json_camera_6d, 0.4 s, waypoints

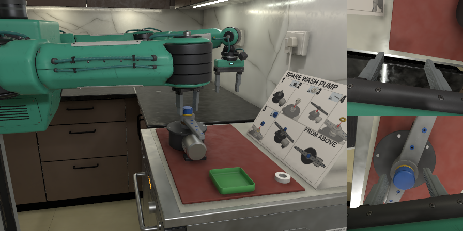R 50 -22 980, -1 95 31, 75 -20 63, 66. L 220 -108 1123, -1 95 31, -98 5 -19, 75. Base. Camera 425, 1 -95 -31
{"right": {"position": [0.050, -0.022, 0.980], "rotation": [-0.662, -0.238, 0.710, 0.749, -0.196, 0.633], "gripper": 0.066}, "left": {"position": [0.220, -0.108, 1.123], "rotation": [0.193, 0.306, -0.932, -0.981, 0.051, -0.187], "gripper": 0.075}, "base": [0.000, 0.000, 0.000]}

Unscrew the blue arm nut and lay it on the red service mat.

{"right": {"position": [0.050, -0.022, 0.980], "rotation": [-0.668, -0.240, 0.704, 0.744, -0.197, 0.639], "gripper": 0.000}, "left": {"position": [0.220, -0.108, 1.124], "rotation": [0.191, 0.308, -0.932, -0.981, 0.047, -0.186], "gripper": 0.075}, "base": [0.000, 0.000, 0.000]}
